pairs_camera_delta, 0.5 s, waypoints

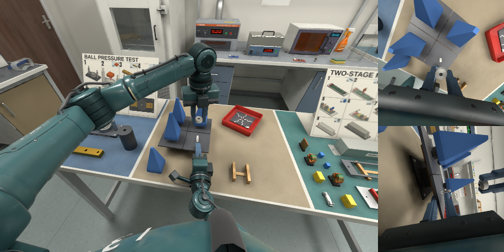R 34 87 585, 0 -63 78, 1 -78 -63, 17. L 34 -26 539, 0 74 68, 99 -11 12, 26. Base. Camera 515, 0 -74 -67

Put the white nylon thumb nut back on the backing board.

R: position x=+0 y=+4 z=-4 rotation rx=+0.0 ry=-0.2 rz=+0.2 grip=+8 | L: position x=+0 y=+0 z=-1 grip=-5 | base forward=+0 left=+0 turn_left=+0.0
